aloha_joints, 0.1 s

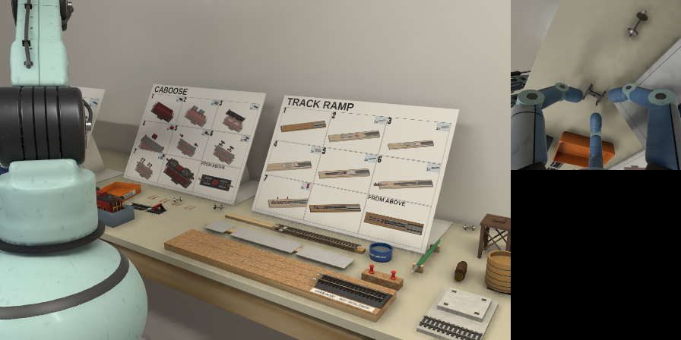R joints -58 52 81 -6 45 54, 304 505 15, 0 0 -100, 99 13 0, 40, tips 0 -29 132, 24 14 132, -24 14 132. Torso joints 315. Base. Camera -399 -697 451, 76 58 -29, 60 -80 -2
[-1.012, 0.913, 1.416, -0.100, 0.777, 0.950, 0.28, 0.000, -0.029, 0.132, 0.024, 0.014, 0.132, -0.024, 0.014, 0.132, 0.315, 0.000, 0.000, 0.000]

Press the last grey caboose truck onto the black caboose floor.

[-1.011, 0.929, 1.414, -0.101, 0.762, 0.950, 0.28, 0.000, -0.029, 0.132, 0.024, 0.013, 0.132, -0.024, 0.013, 0.132, 0.315, 0.000, 0.000, 0.000]
